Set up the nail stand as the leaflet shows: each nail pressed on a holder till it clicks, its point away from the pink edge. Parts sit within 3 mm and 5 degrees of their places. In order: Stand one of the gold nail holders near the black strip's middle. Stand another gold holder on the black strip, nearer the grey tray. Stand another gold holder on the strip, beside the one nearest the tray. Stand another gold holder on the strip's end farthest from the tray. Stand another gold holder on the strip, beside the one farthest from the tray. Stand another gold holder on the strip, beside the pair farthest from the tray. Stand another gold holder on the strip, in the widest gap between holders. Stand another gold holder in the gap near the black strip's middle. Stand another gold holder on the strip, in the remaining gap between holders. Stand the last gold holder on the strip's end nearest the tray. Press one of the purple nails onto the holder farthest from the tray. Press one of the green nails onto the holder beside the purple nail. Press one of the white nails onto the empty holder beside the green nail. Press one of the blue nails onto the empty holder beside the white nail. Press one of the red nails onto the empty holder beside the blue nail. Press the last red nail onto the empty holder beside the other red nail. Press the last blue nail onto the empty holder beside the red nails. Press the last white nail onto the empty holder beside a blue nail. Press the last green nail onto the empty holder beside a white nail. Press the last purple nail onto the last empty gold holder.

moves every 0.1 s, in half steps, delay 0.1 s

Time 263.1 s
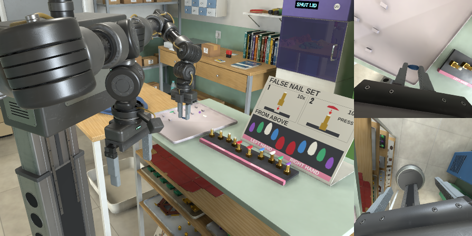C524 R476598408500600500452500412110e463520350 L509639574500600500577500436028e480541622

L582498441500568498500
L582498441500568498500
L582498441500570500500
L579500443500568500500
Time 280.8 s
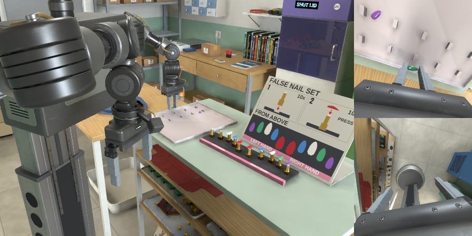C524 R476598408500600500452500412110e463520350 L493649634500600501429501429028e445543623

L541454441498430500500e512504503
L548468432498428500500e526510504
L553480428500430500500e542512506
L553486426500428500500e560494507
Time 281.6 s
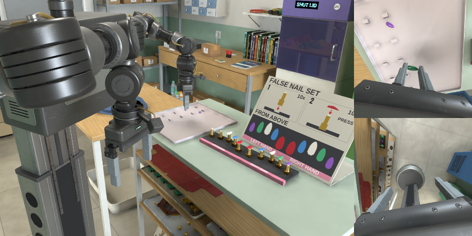C524 R476598408500600500452500412110e463520350 L512639607500600500520500402028e458543624

L549500424500428500500
L549502424500428500500
L551500424500428500500
L551498426500428500500
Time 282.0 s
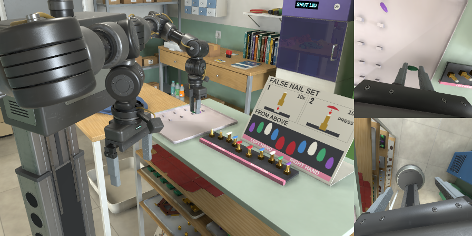C524 R476598408500600500452500412110e463520350 L522639591500600500565500424028e476543623

L551500426500428500500e589510476
L551500426498428500500e589510470
L551500426498428500500e590506464
L551498424500428500500
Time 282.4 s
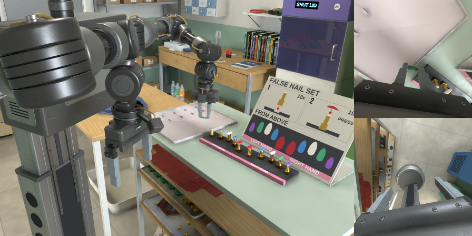C524 R476598408500600500452500412110e463520350 L532639576500600500593500464028e494544618

L549500428500428500500
L544500436500428500500
L537502445500428500500
L532502453500428500500
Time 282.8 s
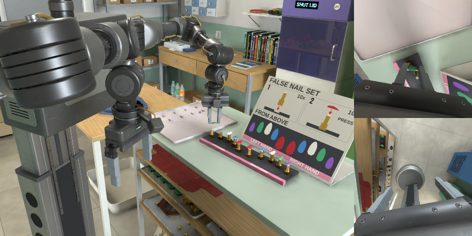C524 R477598408500600500452500412110e463520350 L541639562500600500599500514028e511544609

L525504464498434500500
L519504472498440500500
L512504481500454500500
L507502489500468500500
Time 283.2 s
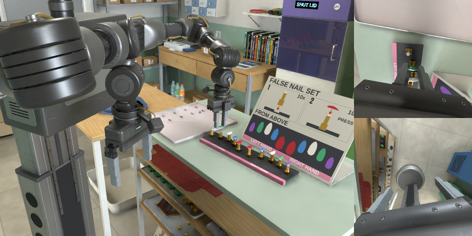C524 R476598408500600500452500412110e463520350 L546640555500600500583501556028e519545603

L505502494500484500500
hold
L500500500
hold
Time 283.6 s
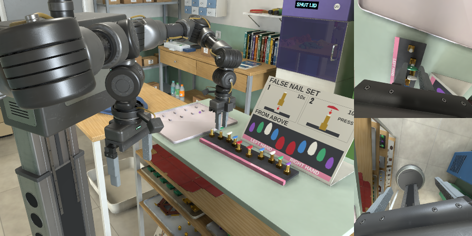C524 R476598408500600500452500412110e463520350 L547640554500600500577500564028e521545602

hold
L498506502500498500500
L496512502
L498516502
L500516500
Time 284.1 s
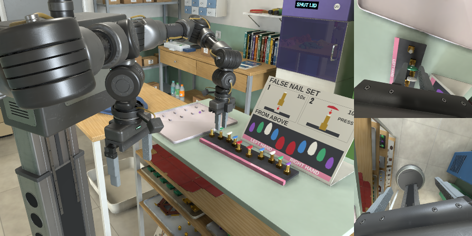C524 R476598408500600500452500412110e463520350 L546641554500600500576501565028e521545602

L500512500
hold
hold
L500500502
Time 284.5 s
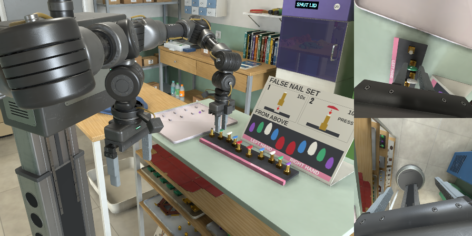C524 R476598408500600500452500412110e463520350 L546643554500600500577500564028e521546601

L500494502
L500490500
hold
L498496500
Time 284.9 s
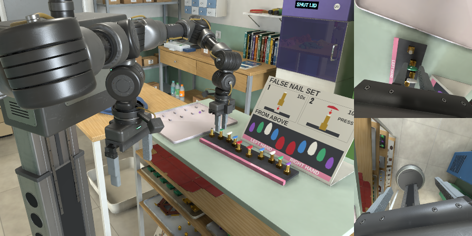C524 R477598408500600500452500412110e463520350 L547642554500600500576501564028e521545602

hold
hold
hold
L500504500
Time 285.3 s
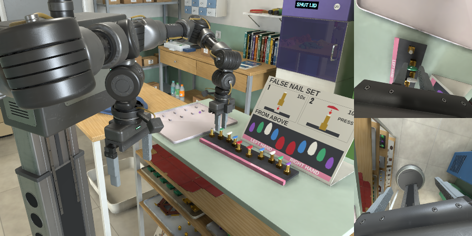C524 R476598408500600500452500412110e463520350 L546642554500600500576500564028e521545602

L500508500500500500515
L500508500500500500509
hold
hold
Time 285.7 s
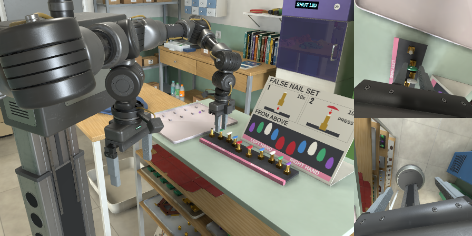C524 R476598408500600500452500412110e463520350 L546643554500600500576501564029e521546602

L500496502500502500500
L498490504500514500500
L495482512500530500500
L491478533500550498500
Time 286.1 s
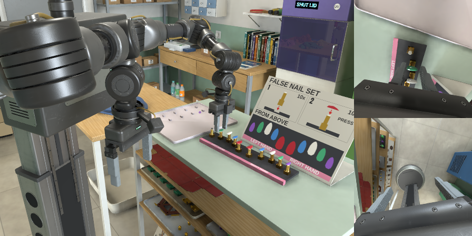C524 R477598408500600500452500412110e463520350 L546642555499600500579501562037e521546602

L485480559500562500500
L479488582500568500503
L475494596500568500500
Re500498500 L473498600500568500500e416502547
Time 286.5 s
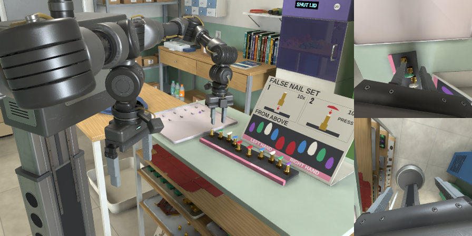C524 R476598408500600500452500412110e463520350 L544639565500600500597500526037e511544609

L475498602500570500495
L475500598500570498500
L473500602502570500500
L473500602502570500500
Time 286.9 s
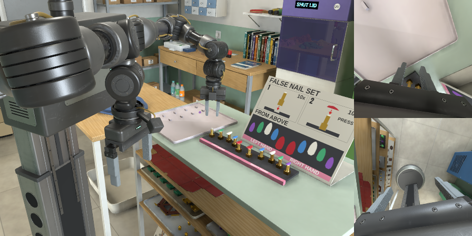C524 R476598408500600500452500412110e463520350 L539638586500600499598500478035e494544618

L475498600500570500500
L475500602500570498500e442496515
L475504604500570498500
L475508600502570500500
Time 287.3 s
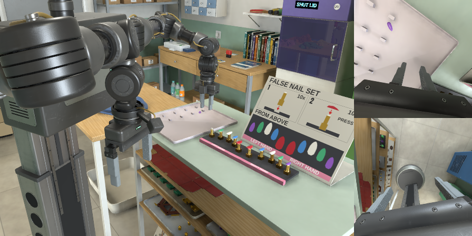C524 R476598408500600500452500412110e463520350 L534638607500600500576500435035e482543622

L478512594502570500500
L478518584502570500500
L481524573500570498500e496494502
L487528553500566498500e504498500
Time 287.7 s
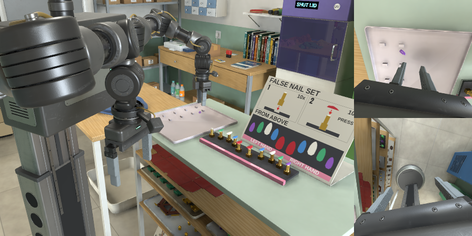C524 R476598408500600500452500412110e463520350 L529641626499600500537500407035e478540623

L491530533500556498500e510502497
L494526518502544500500e514504495
L497516508502530500500
L500508502500516500500
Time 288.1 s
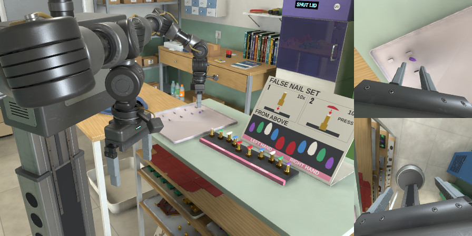C524 R476598408500600500452500412110e463520350 L527647634500600500497500400035e479540622

L498504500500506500500
L500500498
hold
hold
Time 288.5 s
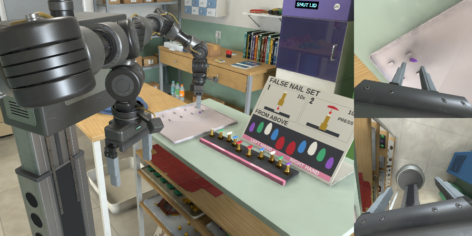C524 R476598408500600500452500412110e463520350 L527648634500600500490500401035e480540622

L504514496500498500465
L507530495
L506536497
L504532500
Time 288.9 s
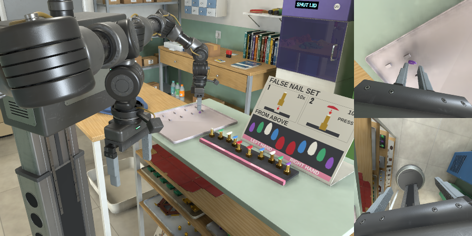C524 R476598408500600500452500412110e463520350 L528652634500600500491500400017e482541622

L500522500
L498512500
L492504499
L488504499
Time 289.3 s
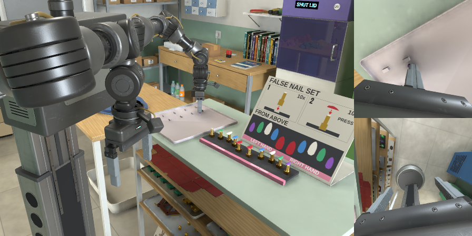C524 R476598408500600500452500412110e463520350 L528655634500600500491500400000e485542621

L484504501
L484504503
hold
L492500501500500500536
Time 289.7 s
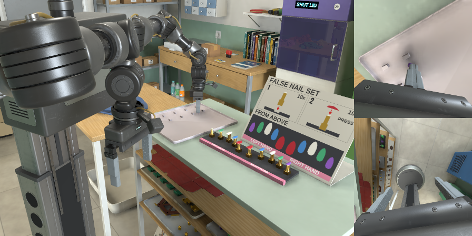C524 R476598408500600500452500412110e463520350 L526655634500600500491500400000e483542621

L496488502
L500474502
L504464502e484490503
L508462503e486494505
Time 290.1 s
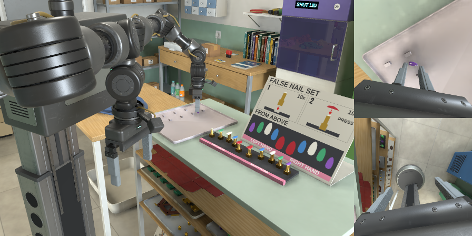C524 R477598408500600500452500412110e463520350 L526652634501600500491500400035e481541622

L506474503
L504490500
hold
hold
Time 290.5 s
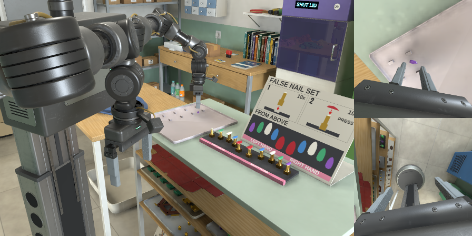C524 R476598408500600500452500412110e463520350 L527648634500600500491500400036e479540622

hold
L498510498500502500500
L498524496500506500500
L500532498
